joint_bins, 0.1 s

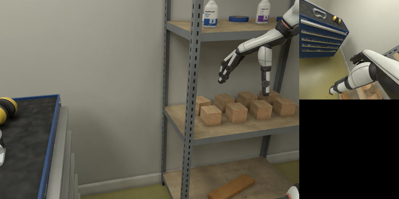R joints 77 5 92 10 92 -111, 298 -449 295, 0 0 -100, 100 0 0, 133, tips 54 3 178, 31 158 173, 6 157 177, -18 153 172, -40 146 146. Torso joints 449. Camera 148 454 606, 47 -78 -40, -86 -52 0

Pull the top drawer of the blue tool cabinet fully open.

128 128 128 128 128 128 128 121 158 109 129 132 124 128 142 118 126 140 120 124 136 121 128
